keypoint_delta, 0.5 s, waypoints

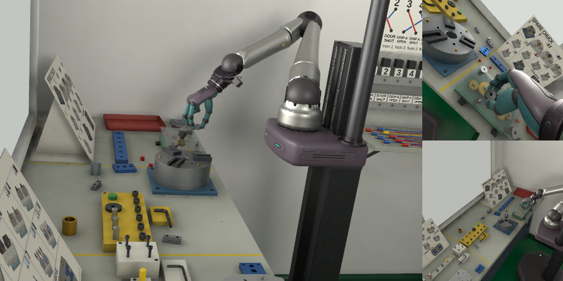R 13 513 1804, 1 100 0, -91 0 -42, 20, tips 15 29 124, 24 66 125, 6 64 125, -10 43 56, -22 42 51. Base. Camera 631, 3 30 95, 99 -11 0

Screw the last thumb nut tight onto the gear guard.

R507513504487500493514500506t502510498i498493498m500496498r500499500l501500500 B500500500
